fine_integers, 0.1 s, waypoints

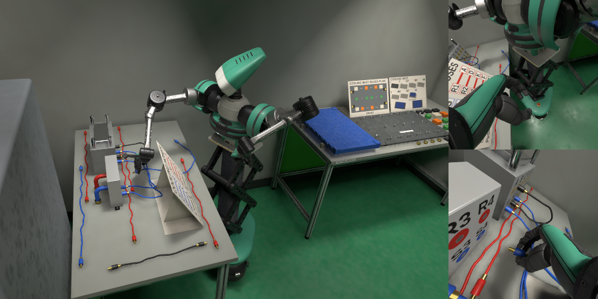R 503 -255 927, 8 -11 -99, -49 -87 6, 14, tips 14 30 125, 24 59 126, 7 59 126, -10 43 56, -22 42 51. L 254 291 1143, -35 20 -92, 32 94 9, 29, tips 15 -25 124, 24 -69 125, 7 -68 125, -10 -40 66, -21 -39 60. Base. Camera 1355 1002 2093, -65 -51 -56, -65 75 8
50289,-25525,92675,29475,-7756,1637,1355,1430,3022,12472,2382,5876,12560,656,5878,12582,-1018,4322,5591,-2187,4195,5060,25388,29102,114272,-4285,-27140,-2095,2876,1522,-2489,12417,2413,-6884,12484,652,-6845,12532,-994,-4009,6617,-2120,-3892,5985,0,0,0

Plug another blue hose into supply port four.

54617,-27990,91568,28680,-7222,4849,0,1560,4543,12062,2245,5172,12320,615,5146,12250,-1031,4350,5582,-2116,4109,5236,25371,29080,114273,-4334,-27155,-2116,2918,1517,-2466,12422,2425,-6856,12488,653,-6911,12536,-997,-4013,6633,-2104,-3952,5931,-4,-4,0
